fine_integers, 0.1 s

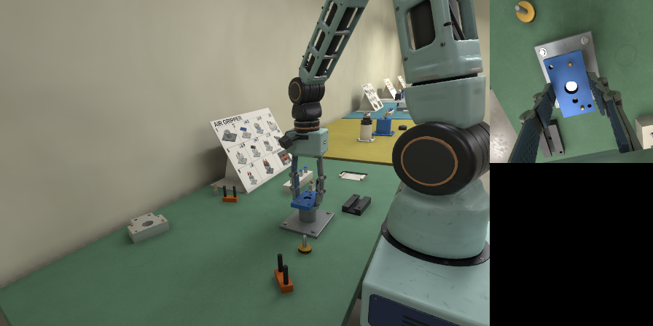R 314 -143 86, 0 0 -100, 100 1 0, 53. Base. Camera 36 484 400, 59 -75 -30, -80 -59 -8
31363,-14282,8599,-22075,-22305,-29,5294,0,0,0

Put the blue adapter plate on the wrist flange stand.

31378,-14259,8208,-22066,-22308,-42,4362,-6,-20,0
